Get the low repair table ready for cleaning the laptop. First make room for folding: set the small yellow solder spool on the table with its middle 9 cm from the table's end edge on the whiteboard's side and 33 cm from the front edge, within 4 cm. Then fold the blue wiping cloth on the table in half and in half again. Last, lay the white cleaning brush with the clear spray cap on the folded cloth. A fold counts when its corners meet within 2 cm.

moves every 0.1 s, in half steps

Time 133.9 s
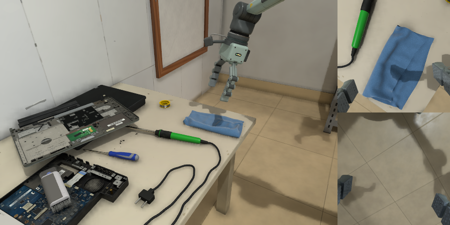C530 R672567458500600500401500483116e754518441 L535585427471595494490503599106e587492361

L512536502498546480460
L512536502497546482460
L511536499498546480460
L511534499498546480460
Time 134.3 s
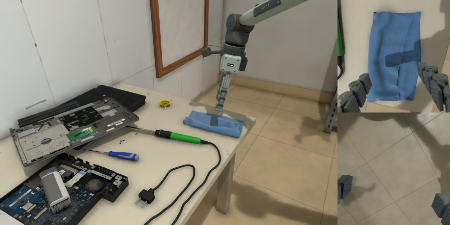C530 R672567458500600500401500483116e755518441 L538592427482598500522504598074e582500356

L511534499498542483460
L510534500499536486464
L507532501500524490500
L504530501499514494500
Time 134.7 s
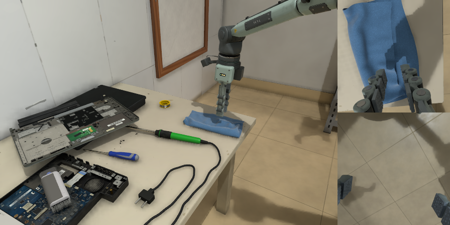C530 R672567458500600500401500483116e755518441 L540600427495600502550501587025e579507356

L503528500500508497500
L500526500
L500526500e501504508
L500526500
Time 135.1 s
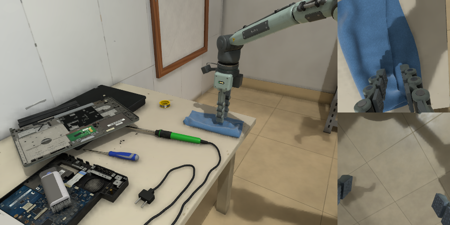C530 R672567458500600500401500483116e754518441 L540607427497600502554500584023e579510358

hold
L498504499
hold
L500500500
